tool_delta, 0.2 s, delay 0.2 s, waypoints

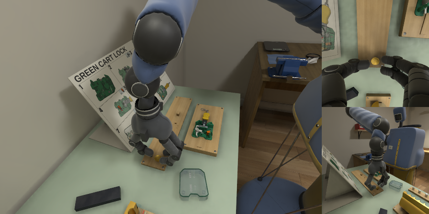R -46 447 325, 3 100 -2, 94 -4 -35, 25, tips 0 -25 158, 15 23 160, -15 23 160. Camera 475, -5 62 79, 100 8 0

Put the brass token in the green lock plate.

R500500508500500500501t500500500i500500500m500500500
